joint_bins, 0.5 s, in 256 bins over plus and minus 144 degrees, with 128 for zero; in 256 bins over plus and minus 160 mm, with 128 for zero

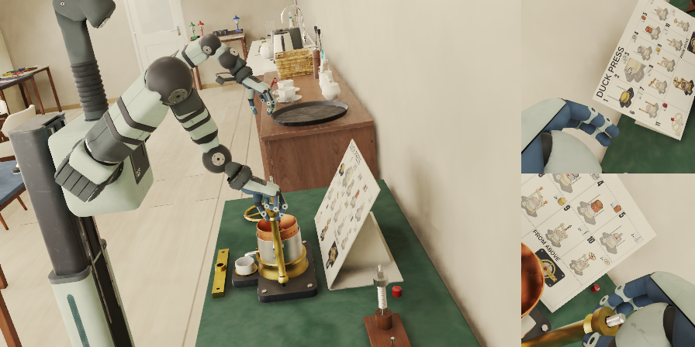R joints 131 13 48 130 58 25 19, 454 -103 227, 6 -5 -100, 100 -1 6, 13, tips 13 27 104, 20 53 105, 5 50 105, -8 36 47. L joints 167 73 38 107 69 -20 -80, 448 370 382, 0 0 -100, -91 42 0, 39, tips 12 -14 104, 20 -65 106, 5 -65 105, -9 -34 56. Torso joints 728. Base. Camera 518 -1234 759, -6 94 -34, 99 1 -15

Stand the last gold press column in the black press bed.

125 127 127 127 128 131 129 2 127 121 131 129 133 130 128 129 129 128 128 128 128 128 128 128 128 128 128 122 128 128 128 128 128 128 128 128 128 128 128 128 128 128 128 128
